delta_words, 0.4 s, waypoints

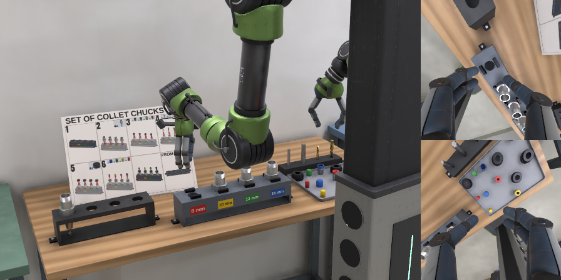R 360 637 1852, 0 100 0, 98 0 -18, 43, tips 0 -31 146, 12 29 147, -12 29 147. L -93 679 1670, -1 100 -2, 23 2 97, 43, tips 0 31 146, 12 -29 147, -12 -29 146. Base. Camera 1690, -1 35 94, 100 3 0

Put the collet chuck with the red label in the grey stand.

R right 0 close 1t500500500i500500500m500500500 L left 165 up 8 near 49 tipaway 1 ccw 10 close 1t500500500i500500500m500500500 B500500500
